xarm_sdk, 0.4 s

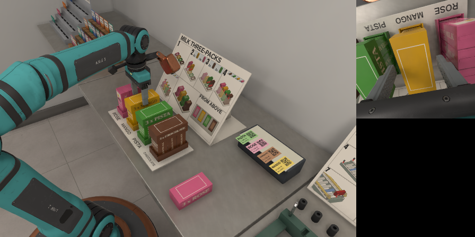R 388 190 137, 0 0 -100, -3 100 0, 72. Base. Camera 80 -555 694, 42 64 -64, 84 -54 0
arm.set_servo_cartesian([388.1, 190.2, 136.9, -179.9, -0.1, -178.5])
arm.set_gripper_position(560)
base.move(0.0, 0.0, 0.0)

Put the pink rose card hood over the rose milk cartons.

arm.set_servo_cartesian([384.2, 137.3, 175.3, -179.9, -0.1, -178.5])
base.move(0.1, -0.2, 0.0)
